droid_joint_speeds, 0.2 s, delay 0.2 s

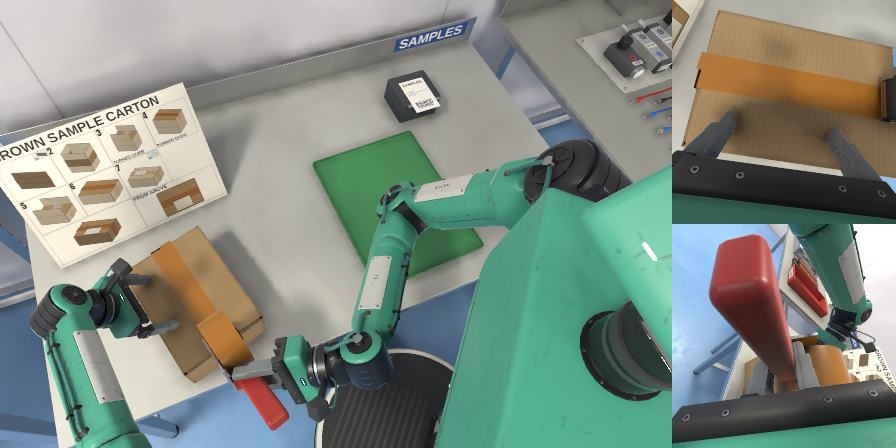R joints 30 15 -82 125 -27 -78 1, 427 108 247, 83 43 -36, 51 -30 81, 22. L joints 63 12 -73 48 99 -80 -93, 676 24 120, -30 -50 -81, -86 51 0, 108. Torso joints 782. Base. Camera 295 192 1051, 11 -46 -88, -93 -36 7

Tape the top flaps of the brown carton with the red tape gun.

[-0.07, -0.15, -0.07, 0.06, -0.10, -0.18, -0.08, 1.00, 0.00, 0.00, 0.00, 0.01, 0.00, 0.00, 0.01, 0.02, 0.000, 0.000, 0.000, 0.00]
